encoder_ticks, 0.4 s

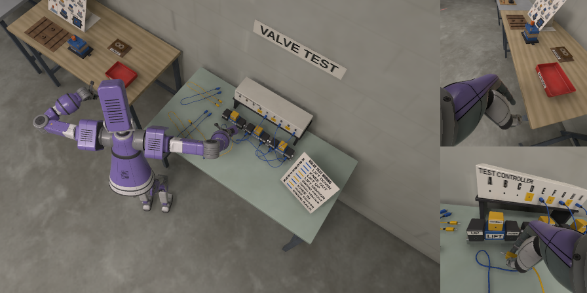R joints 52 108 -81 103 24 -16 123, 324 -585 115, 27 21 -94, 57 -82 -2, 3, tips 15 34 124, 16 58 125, 7 45 63, -11 43 56. L joints 46 85 -29 132 64 -76 127, 420 300 244, 30 -54 -79, -38 -82 42, 13, tips 15 -27 124, 15 -67 125, 7 -43 74, -10 -40 66. Torso joints 494. Base. Camera -731 -590 2198, 41 2 -91, 11 -99 2
2636,3273,1122,3226,2326,1861,3442,3,15,34,124,16,58,125,7,45,63,-11,43,56,2576,3012,1714,3547,2777,1187,3495,13,15,-27,124,15,-67,125,7,-43,74,-10,-40,66,494,0,0,2048

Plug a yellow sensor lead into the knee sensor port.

2535,3318,1257,3172,2644,1736,3386,0,18,49,119,18,44,120,7,45,64,-10,42,56,2578,3014,1716,3548,2780,1186,3495,13,15,-27,124,15,-67,125,6,-44,74,-10,-40,66,493,0,0,2048
